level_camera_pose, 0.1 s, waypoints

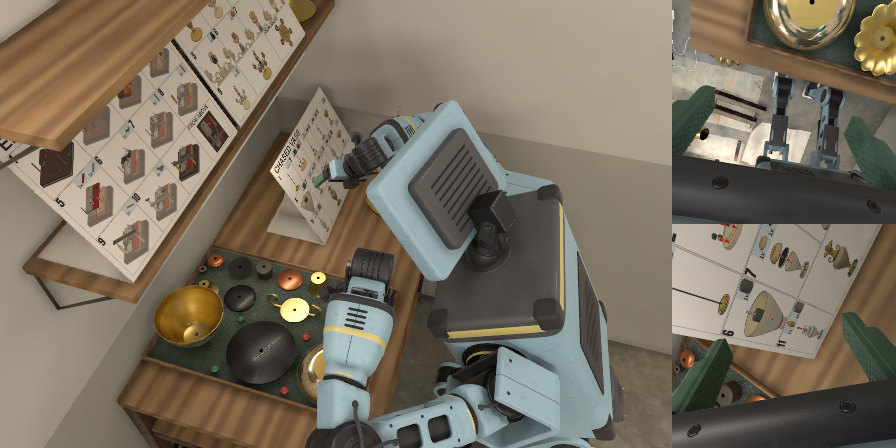R -18 1059 1122, -44 81 39, 88 32 34, 93. L 56 983 597, 0 100 0, 26 0 97, 110. Base. Camera 1274, -1 74 67, 100 1 0
R495765531456581539588532534093 L514746399500600500526500597110 B500500500

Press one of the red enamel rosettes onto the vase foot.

R494766521457583535590540517093 B499500500
